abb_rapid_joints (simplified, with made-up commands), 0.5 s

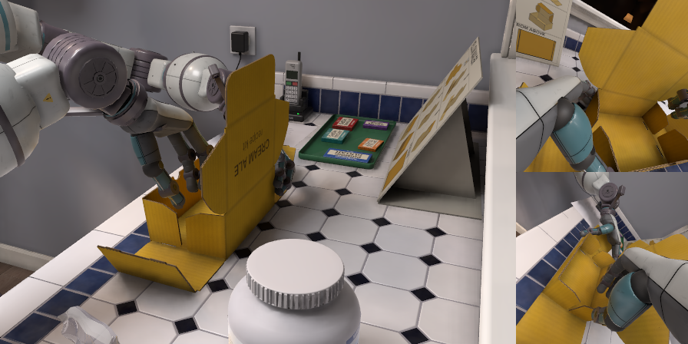R joints 104 37 -69 105 85 -60 -30, 732 34 119, 31 6 -95, 1 100 7, 30, tips 21 32 153, 29 83 154, 5 82 154. L joints 57 65 -32 110 89 -39 49, 716 240 52, 0 -83 -56, -100 -5 8, 119, tips 21 30 142, 30 -142 145, 6 -143 146. Torso joints 424. Base. Camera 1149 -580 474, -39 82 -41, 90 43 0
T_ROB_R: MoveAbsJ [104.0,36.8,-69.3,105.0,84.6,-60.1,-30.1], v10, fine, tool0;
T_ROB_R: g_MoveTo 29.8;
T_ROB_R: Set_thumb [21.2,32.5,153.2];
T_ROB_R: Set_index [29.3,82.9,154.4];
T_ROB_R: Set_middle [5.4,82.4,154.1];
T_ROB_L: MoveAbsJ [56.8,64.5,-32.1,110.4,89.0,-38.8,48.6], v10, fine, tool0;
T_ROB_L: g_MoveTo 119.0;
T_ROB_L: Set_thumb [21.5,29.9,142.4];
T_ROB_L: Set_index [29.9,-142.3,144.5];
T_ROB_L: Set_middle [6.0,-142.7,145.9];
Set_torso [424.4];
Set_base [0.0,0.0,0.0];

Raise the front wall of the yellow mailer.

T_ROB_R: MoveAbsJ [98.6,47.7,-61.7,105.9,98.8,-56.7,-24.3], v200, fine, tool0;
T_ROB_R: g_MoveTo 44.5;
T_ROB_R: Set_thumb [21.1,25.5,152.8];
T_ROB_R: Set_index [30.1,90.4,154.4];
T_ROB_R: Set_middle [5.4,90.4,154.0];
T_ROB_L: MoveAbsJ [56.7,64.5,-32.1,110.3,89.2,-38.8,48.5], v10, fine, tool0;
T_ROB_L: Set_thumb [21.5,23.2,145.0];
T_ROB_L: Set_index [29.1,-135.0,148.8];
T_ROB_L: Set_middle [6.0,-137.1,148.9];
Set_base [0.1,0.1,0.0];
